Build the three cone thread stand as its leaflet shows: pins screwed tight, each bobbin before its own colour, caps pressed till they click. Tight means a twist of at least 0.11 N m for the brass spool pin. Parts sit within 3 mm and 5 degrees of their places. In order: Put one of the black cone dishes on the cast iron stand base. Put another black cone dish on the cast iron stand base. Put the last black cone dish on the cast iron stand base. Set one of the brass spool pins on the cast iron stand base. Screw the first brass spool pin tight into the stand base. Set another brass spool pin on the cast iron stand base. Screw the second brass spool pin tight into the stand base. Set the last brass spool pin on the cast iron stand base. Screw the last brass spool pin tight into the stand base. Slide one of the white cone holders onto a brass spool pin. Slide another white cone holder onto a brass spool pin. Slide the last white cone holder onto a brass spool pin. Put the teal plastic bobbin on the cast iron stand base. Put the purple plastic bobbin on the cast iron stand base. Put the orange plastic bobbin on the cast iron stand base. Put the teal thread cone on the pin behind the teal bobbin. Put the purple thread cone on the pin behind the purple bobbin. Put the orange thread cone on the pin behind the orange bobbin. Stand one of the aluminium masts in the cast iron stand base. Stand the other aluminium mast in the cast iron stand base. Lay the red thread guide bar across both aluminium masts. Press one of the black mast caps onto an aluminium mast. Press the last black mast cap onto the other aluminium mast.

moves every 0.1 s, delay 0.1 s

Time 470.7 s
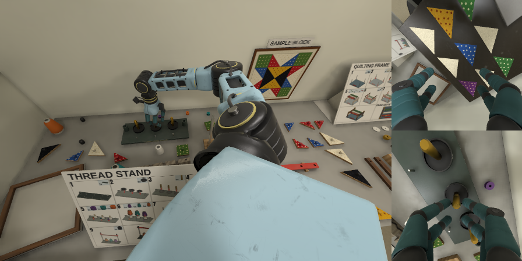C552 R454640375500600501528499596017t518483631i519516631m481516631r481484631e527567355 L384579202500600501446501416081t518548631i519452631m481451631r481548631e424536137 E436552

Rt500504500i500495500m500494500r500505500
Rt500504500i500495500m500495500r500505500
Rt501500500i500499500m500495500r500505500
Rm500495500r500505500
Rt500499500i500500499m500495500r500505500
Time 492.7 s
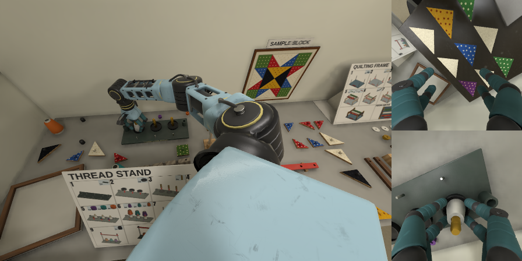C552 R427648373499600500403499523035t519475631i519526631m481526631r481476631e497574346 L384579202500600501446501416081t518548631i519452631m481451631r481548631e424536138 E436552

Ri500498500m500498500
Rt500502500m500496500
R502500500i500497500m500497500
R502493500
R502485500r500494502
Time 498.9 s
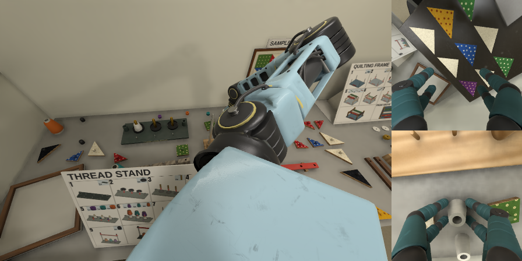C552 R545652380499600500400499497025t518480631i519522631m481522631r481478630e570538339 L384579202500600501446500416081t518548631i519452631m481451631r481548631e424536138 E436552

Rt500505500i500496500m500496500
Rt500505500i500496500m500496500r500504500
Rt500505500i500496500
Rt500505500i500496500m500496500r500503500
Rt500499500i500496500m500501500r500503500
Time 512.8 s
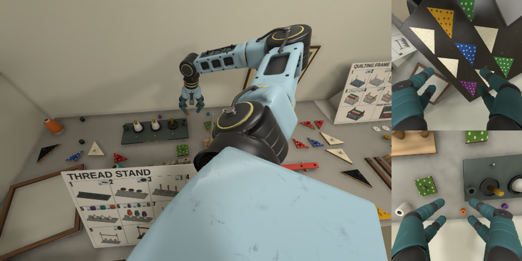C552 R501627386499600504400499493042t518471631i519529631m481529631r481471631e560541346 L384579202500600501446501416081t518548631i519452631m481451631r481548631e424536138 E436552

R561503513i500501500m500501500
R560505516501499500500
R559506519i500501500m500501500r500499500
R558507521
R557507523t500499500i500501500m500501500r500499500
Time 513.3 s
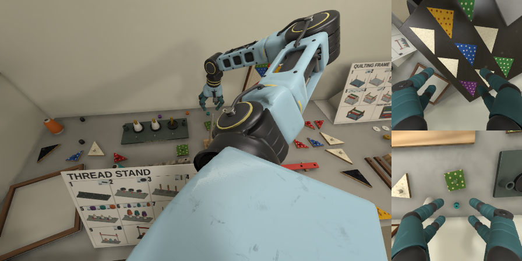C552 R523630394498600505400499492044t518470631i519530631m481530631r481470631e567535341 L384579202500600501446501416081t518548631i519452631m481451631r481548631e424536138 E436552

R553509521
R547512519
R535518514
R524523510
R513524505
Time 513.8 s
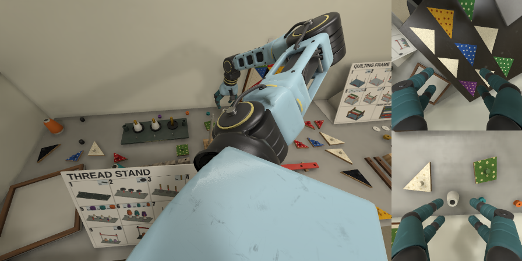C552 R540635401498600504400498492045t518469631i519531631m481531631r481469631e567537341 L384579202500600501446501416081t518548631i519452631m481451631r481548631e423536138 E436552

R506521502
R502514499
R501507499
hold
hold
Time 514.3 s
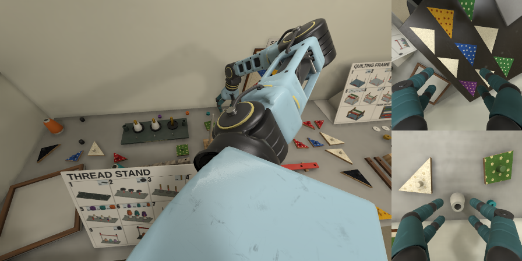C552 R541641402499600505400499492045t518469631i519531631m481531631r481469631e565540343 L384579202500600501446500416081t518548631i519452631m481451631r481548631e424536138 E436552

hold
R500502499
R499505499
R499510500
R499513500t500501500i500499500m500499500r500501500
R500516500t500505499i500494499m500494499r500506499
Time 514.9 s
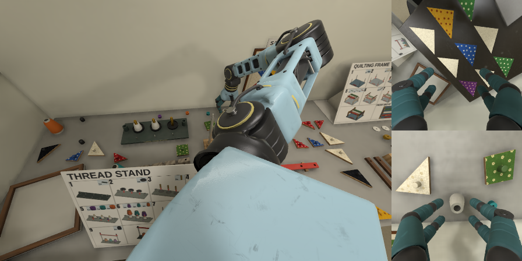C552 R541644402499600505400499492045t518469631i519531631m481531631r481469631e564541344 L384579202500600501446501416081t518548631i519452631m481451631r481548631e424536138 E436552

R500518500t500503500i500498500m500498500r500502500
R500517500t500505499i500493499m500493499r500507499
R500515499t501500500i500500501m500500501r500500501
R500511499
R501508499t500498501
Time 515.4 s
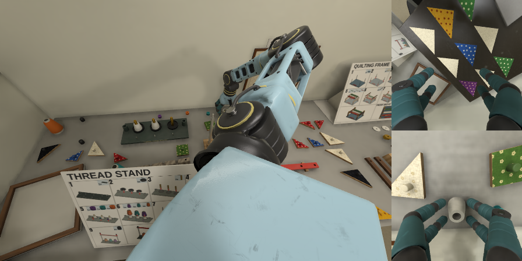C552 R541650402499600505400499492037t519473631i519527631m481527631r481473631e562544346 L384579202500600501446500416081t518548631i519452631m481451631r481548631e424536137 E436552

R501505499r500499500
hold
hold
Rt500506500i500495500m500495500r500505500
hold
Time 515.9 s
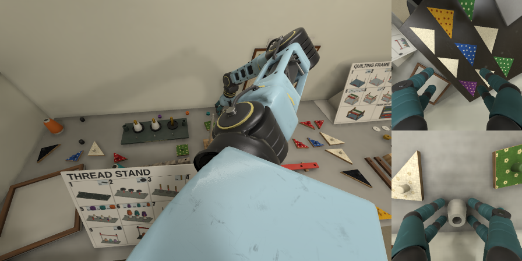C552 R541652402499600505400499492037t518473631i519527631m481527631r481473631e561545346 L384579202500600501446500416081t518548631i519452631m481451631r481548631e424536138 E436552

Rt500506500i500494500m500494500r500505500
Rt500506500i500494500m500494500r500505500
Rt500506500i500494500m500495500r500505500
Rt500506500i500494500m500494500r500505500
Rt500506500i500494500m500494500r500505500
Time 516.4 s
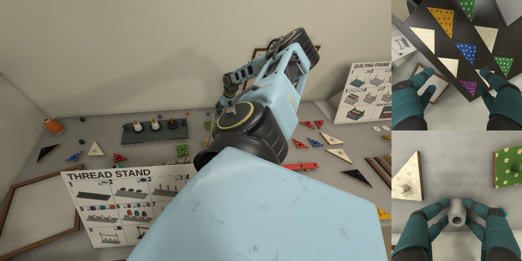C552 R541652402499600505400499492019t518483631i519518631m481518631r481481631e561545346 L384579202500600501446500416081t518548631i519452631m481451631r481548631e424536138 E436552

Rt500506500i500494500m500494500r500505500
Rt500500499i500494500m500500499r500505500
Rt500499499i500499499m500501499r500505500
Ri500500499r500502500
Rt500508498i500491496m500489497r500507497
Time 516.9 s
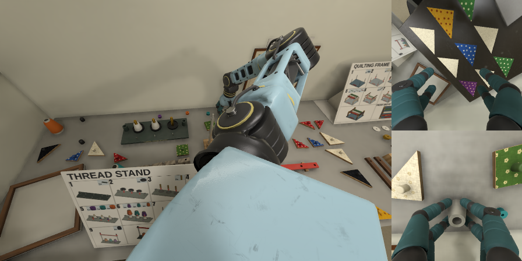C552 R541652402499600505400499492014t519484631i519514631m481517631r481486631e561545346 L384579202500600501446500416081t518548631i519452631m481451631r481548631e424536138 E436552

Rt500513496i500483493m500482494r500514493
Rt500511496i500484494m500484494r500513494
Rt500510496i500485494m500485494r500514494
Rt499510496
Ri500486494m500485494
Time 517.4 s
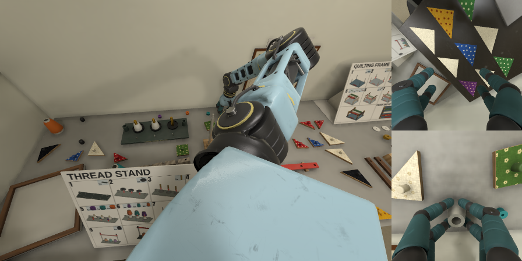C552 R541652402499600505400499492006t519488630i519510630m481513630r481489630e561545346 L384579202500600501446500416081t518548631i519452631m481451631r481548631e424536138 E436552

hold
R501496499
R501493499
R500489499
R500485499
R500484499
R501484499
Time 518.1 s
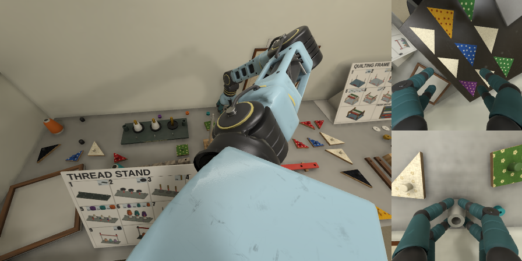C552 R541649402499600505400499492005t519488630i519510630m481512630r481489630e563543345 L384579202500600501446500416081t518548631i519452631m481451631r481548631e424536138 E436552

R500487499
R500490499
R500493499
hold
hold
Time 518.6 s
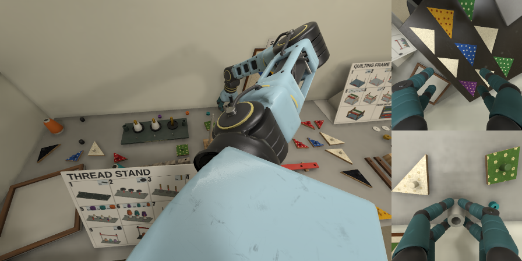C552 R541644402499600505400499492005t519488630i519510630m481512630r481489630e564541344 L384579202500600501446500416081t518548631i519452631m481451631r481548631e424536138 E436552

hold
R498493498
R494486497
R490477495
R486470493e510490491
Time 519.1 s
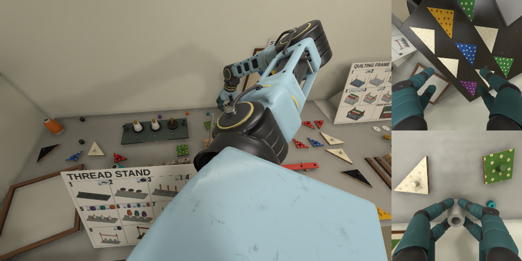C552 R539641402499600505400499492005t519488630i519509630m481512630r481489630e565540343 L384579202500600501446500416081t518548631i519452631m481451631r481548631e424536137 E436552

R479467490
R471468488t499511495i500485492m500483492r500514493
R462476486t499513495i500483491m500481491r500517492
R456483485499500500500t499514494i500481490m500479490r500519491
R451490483
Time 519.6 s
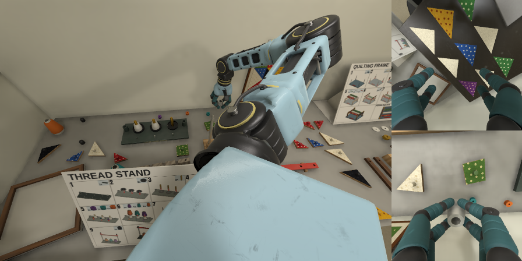C552 R528631397499600505400499492003t520490630i519509630m481512630r481489630e567537341 L384580202500600501446500416081t518548631i519452631m481451631r481548631e423536138 E436552

R450494482t499510495i500484492m500483492r500516492
R449495482499500500500t499508497i500487494m500486494r500513494
R448496482
R447496482499500500500
R447496483499500500500
